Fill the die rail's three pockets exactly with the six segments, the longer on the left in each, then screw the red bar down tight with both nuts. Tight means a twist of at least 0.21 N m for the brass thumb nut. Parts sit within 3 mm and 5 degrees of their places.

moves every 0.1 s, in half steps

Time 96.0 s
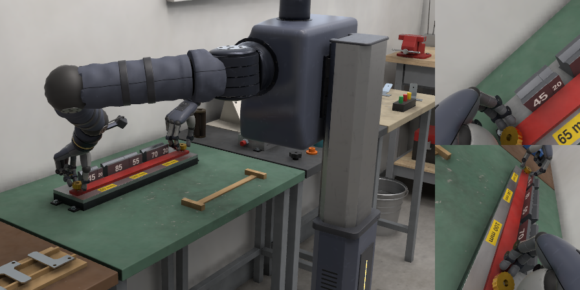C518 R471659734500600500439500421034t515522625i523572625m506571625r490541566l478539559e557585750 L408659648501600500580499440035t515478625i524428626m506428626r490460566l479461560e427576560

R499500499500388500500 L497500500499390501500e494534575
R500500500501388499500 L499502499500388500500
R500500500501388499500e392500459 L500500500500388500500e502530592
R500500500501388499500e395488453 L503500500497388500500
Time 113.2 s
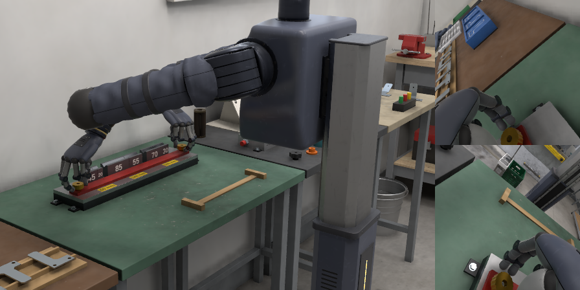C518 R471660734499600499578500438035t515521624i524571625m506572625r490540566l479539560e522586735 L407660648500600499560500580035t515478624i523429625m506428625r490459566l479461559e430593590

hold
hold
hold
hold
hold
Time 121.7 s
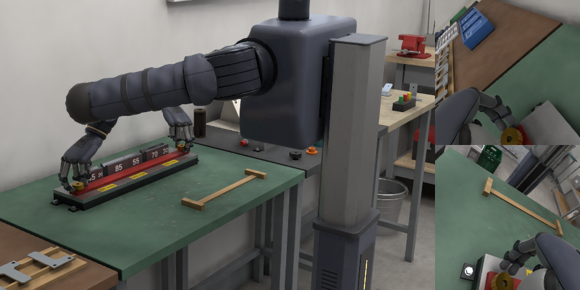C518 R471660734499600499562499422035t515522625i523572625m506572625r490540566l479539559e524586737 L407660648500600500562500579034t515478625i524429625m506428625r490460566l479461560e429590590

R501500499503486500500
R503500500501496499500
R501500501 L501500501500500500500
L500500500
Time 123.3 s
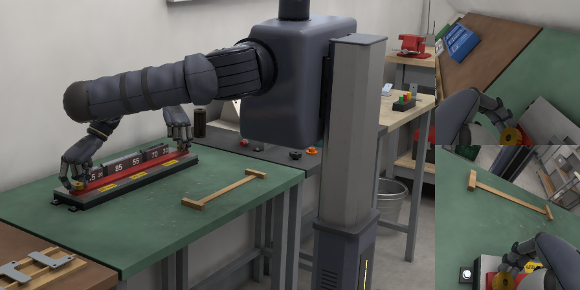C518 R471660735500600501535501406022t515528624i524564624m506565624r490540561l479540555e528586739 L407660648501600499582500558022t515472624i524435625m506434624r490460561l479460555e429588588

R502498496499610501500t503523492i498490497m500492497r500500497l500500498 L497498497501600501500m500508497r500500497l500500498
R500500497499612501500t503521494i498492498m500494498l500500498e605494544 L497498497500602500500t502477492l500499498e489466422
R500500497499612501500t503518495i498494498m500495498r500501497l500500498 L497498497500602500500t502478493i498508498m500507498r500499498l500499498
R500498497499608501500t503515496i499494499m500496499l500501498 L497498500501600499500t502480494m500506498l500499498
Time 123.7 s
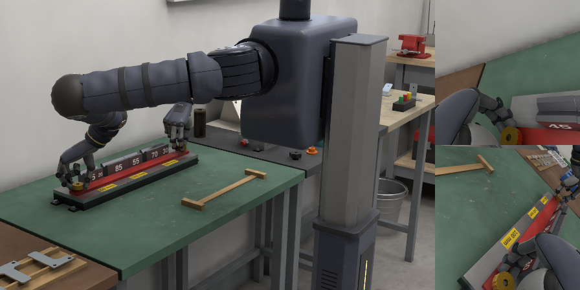C518 R471660735500600501455501411022t514528624i523565625m506565624r490540558l479541553e549585748 L408660648501600499599499487022t516472624i524435625m506434624r490460558l479459553e426582572

R499500499499604501500t503514496i499495499m500497499e583474521 L497498500503596500500t501481494i499507498r500499498e503472428
R499500499499594501500r499501499l500501499e556456516 L497498500503586500500t501483495i499507498m500505498r499499499
R499500499499572501500 L497498500501566501500l500499499
R497500497499552501500i499494498m500495498r500501499 L496498501501548501500t501484495i499506498r499498499
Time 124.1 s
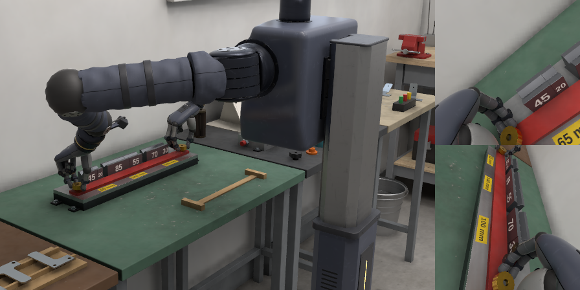C518 R471660735500600500412500453023t514527624i523565625m506565624r490541557l478542551e561578752 L408660648500600499577500436023t516472624i524435625m506434624r490459557l478458551e427577560

R499500499500546500500t503516496i499493498r500502499 L496498501501542499500
R499500499500544500500t503518495i499493498m500494498 L497498500501542499500
R499500499500542500500t504519495i499492498e500478500 L497498500500540500500t501481494i499507498m500506498e499474496
R497500497500540500500e508504500 L499498501500538500500t501479494i499509498m500507498
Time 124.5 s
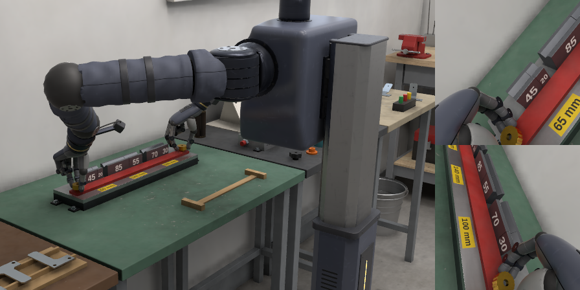C518 R471660735500600500402500483023t514528624i523565625m506565624r490543556l478542551e562572752 L408660647500600499555499416023t516472624i524434625m506434624r490457556l478458551e427573557

R497500497500538500500 L500498503501536499500t500478493i499510497m500508497
R499500499500538500500t504518495i499493498e518534499 L500498503503534500500e494466517
R499500499500538500500 L499498501501534501500t501480493e497460523
R499500499501538501500t505516495i499494498m500495498e516540496 L499498501500534500500t501481494i498508498m499507498e497474520
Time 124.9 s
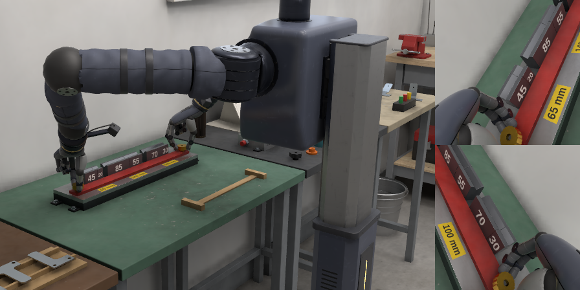C518 R471660734500600500401500511023t513528624i524565625m506565624r490543556l478542551e565578752 L408660647500600499532499405022t516472624i524435625m506434624r490457556l478458551e427566561

R499500499501538501500t506515496e511542495 L497498503500534500500i498507498e498502504
R499500499500540500500e507542493 L497498503500536500500m500506498
R497500500500542500500t506516496i499493498m500494498e502528496 L499498501501540499500t500481494e505556476
R497500500500544500500t506517495i499492498m500493498e489528494 L500498503501542499500t499482494e508568476
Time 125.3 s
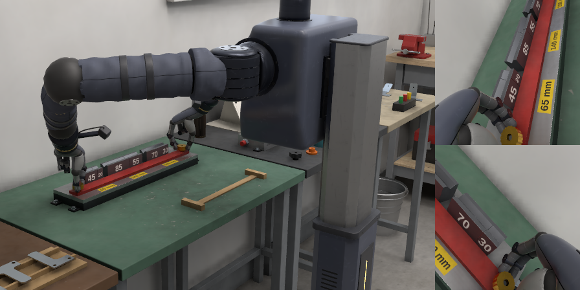C518 R471660734499600500408500539023t513528624i524565625m506566624r490543556l478542551e567586751 L407660647500600499505499400023t517472624i523434625m506434624r490457556l478458551e427571559

R497498500501544499500t506518495 L500498503501540499500m500505498e507562487
R499498501500544500500t507518495 L500498503501538499500
R499500501500540500500t508517495i498493498 L501498501503536500500
R499500501501532499500 L503498503501532501500t497481494i499509498
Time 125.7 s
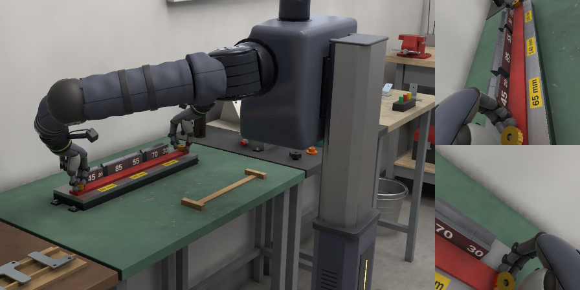C518 R471660734499600500424500565022t512528624i524564625m506566624r490543556l478542551e563590750 L407660647500600500478500403022t518472624i523434625m506435624r490457556l478458551e428581558

R499498501501520499500t509516496 L503498503500518500500
Rt510515496i498494498 Lt497479494m500506498
hold
Rt511515496m499494498 Lt496480494
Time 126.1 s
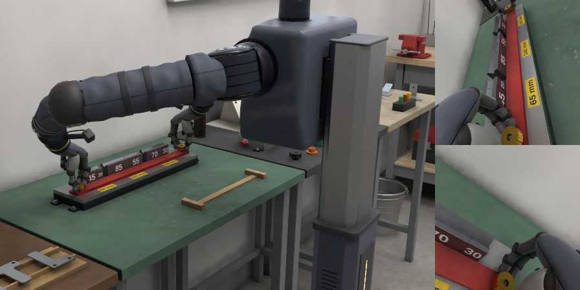C518 R471660734500600500427500569023t512528624i524565625m506566624r490543556l478542551e561591749 L407660647500600500473500404022t518472624i523434625m506435624r490457556l478458551e428582559

Rt511519494i498492498m499492497 Lt496477492i499510497m500507497
Rt511529489i498487496m499487495 Lt497472489i499513496m500510496
R499500501500510500500t511530488m500487494 L503498503500512500500t497471489
R500500503500550500500t512532488i498485495m500486494 L503498503500548500500t498469488i498515495m500512495
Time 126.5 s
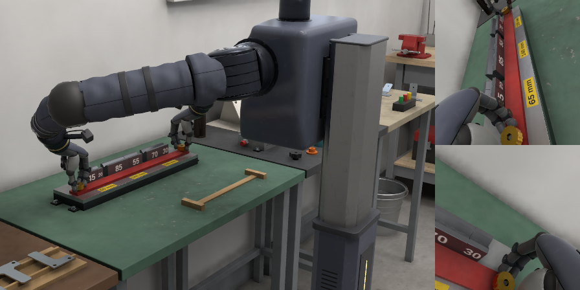C518 R471660734500600500432500573022t513528624i524564625m506565624r490543556l478542551e561592749 L407660647500600500466500406021t517471624i524434625m506435624r490457556l478458551e428583559

R500500503500590500500 L501500504499582499500
R500500503500608500500e417536471 L503500503499598499500
R504500504500600497500 L506498503500594500500
R506500503500562497500 L506498503500558500500t495470488i499516495
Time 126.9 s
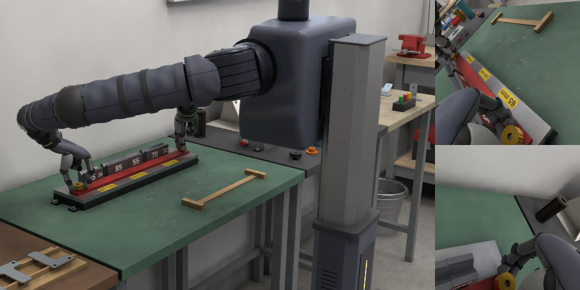C518 R470660734499600499495501600020t514529624i524562624m507567625r490543556l478542551e546599744 L407660648500600500416500445020t522471624i523434625m505437624r490457556l478458551e427588575

Rt515532487m499484493 L506498500499522499500
Lt489470488m500509497
Rt502526489m499483493
R513498499501504499500t491516493i498491497m499487496 L507498499500506500500
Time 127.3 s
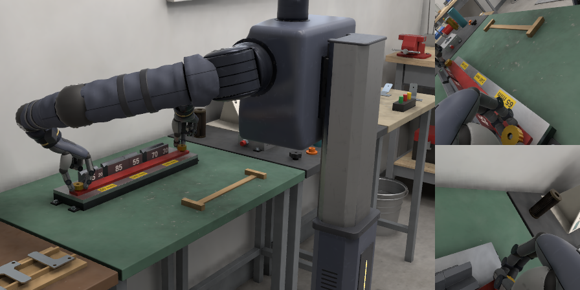C518 R469660736499600500500500600000t529551616i523557623m507563623r490543556l478542551e544600742 L407660648500600500414500448020t522470624i525434625m505437624r490457556l478458551e428588578

R513498493500516500500t490508497i498491497m499487496 L507498499500518500500t488471487m501510495
R514498492499524499500i499491497m499487495 L508498500500526500500
R514500492497518497500t491509496i499490496m499486494 L508498500500520500500
Rt492510496i499489497m499485494 Lt487471487i497515495m501509496
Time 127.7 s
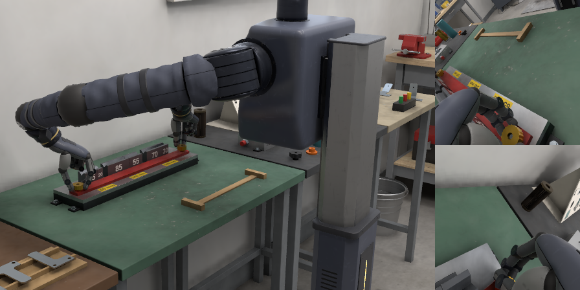C518 R469660736499600500513500599000t528551617i523556623m507563625r490543556l478542551e541601741 L407660648501600500409501459019t522470624i525435625m505437623r490457556l478458551e428588582

hold
Rt491511495i498489496m498484494 Lt486470487
Rt493511495
R516502491500498497500t491501500i499497498m499491496r500499502l500500501
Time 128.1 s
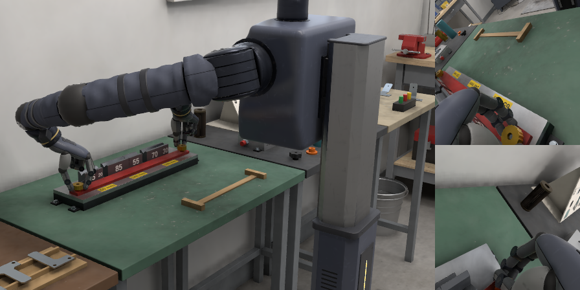C518 R469660736499600500513500599000t528551618i523556624m506563625r490543556l478542551e541601741 L407660648501600500409501459020t521471624i524434625m505437624r490457556l478458551e428588582

R519502491t491483505i500508501m500502499r500498506l500499503
Rt489472506i501515501m501508500r500497507l501498505
R517502489497488497500t488468506i501516501m500509500r500499507l500499504
R515502486497450497500t486464506e536480521
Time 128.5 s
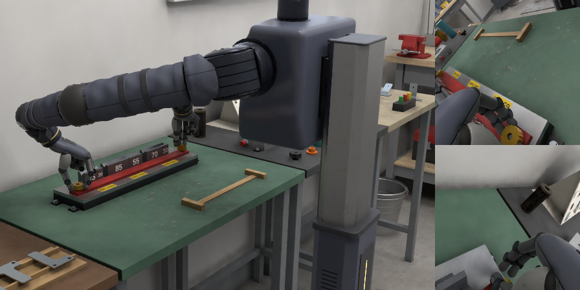C518 R470659736498600500506500600014t529542619i524571625m506571625r490540564l478540556e542601741 L407660648501600500409500459020t520471624i524434625m505437624r490457556l478458551e428588582

R516506485497414497500t483462506i500503500m500503500r500500502l500500502e564468533
R516510493500400497500t482470502r500500502e582466535
R506502500500396500500t493498500l500500502e583464529
R501500499499396501500t500510500
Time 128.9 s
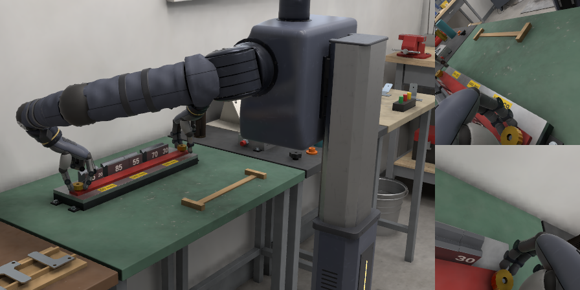C518 R471660735501600500438500579047t511510624i524572625m506572625r490540566l478540558e557594748 L407660648500600500409500459020t519471624i524435625m505436624r490457556l478458551e428589582

R503498497499402501500t503513500l500500501
R504498499500428503500t503509500l501499501 L507498502500504500500
R503498500500456503500t502504500e522478506
hold
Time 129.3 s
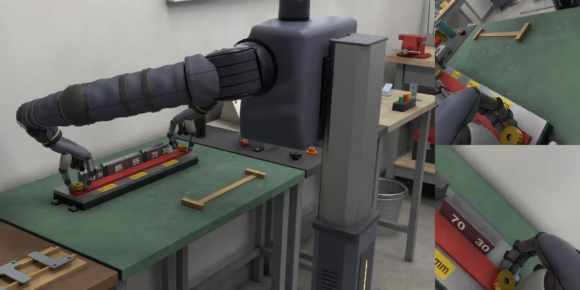C518 R471660734500600500410500544036t515521624i524572625m506572625r490540566l479539559e567588750 L407660648500600500409500459020t519471624i524435625m505436624r490457556l478458551e428589582

R501500501500494500500 Lt488470487i498513496
R503500500
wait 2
Rm500499500
Rt500505500i500496500m500495500
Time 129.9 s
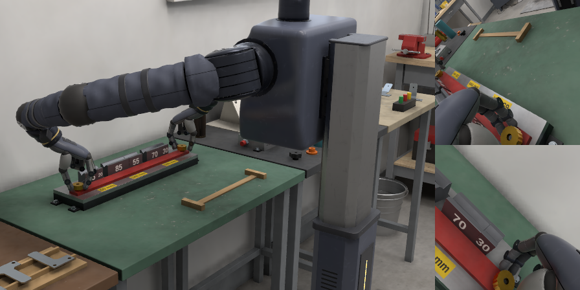C518 R471660734500600500410500543035t515522624i524572625m506572625r490540566l479539559e567588750 L407660648500600500409500459020t518471624i524435625m505436624r490457556l478458551e428589582

R500500500
Ri500496500m500495500
R499500501500502500500t500504500i500496500m500500499
Rt500503499i500499500m500498499r500500499
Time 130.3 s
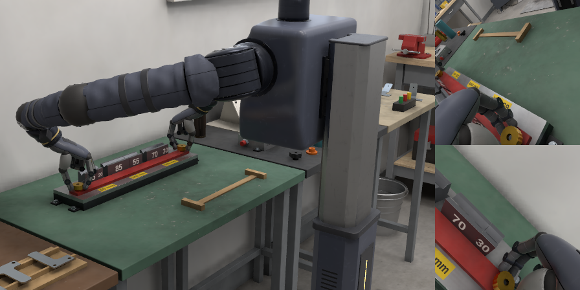C518 R471660734500600500410500543026t515526624i524567625m506568625r490540566l479539559e566588750 L407660648500600500409500459020t518471624i524435625m505436624r490457556l478458551e428589582

Rt501512497i499496499m500494498r500500497l500500498
R501500501500502500500t502520494i499493498m500490497
R501500501499504501500t502520494i499492498r500500497l501500497
R500498503500510503500t502521494i499491498m499490497r500500497
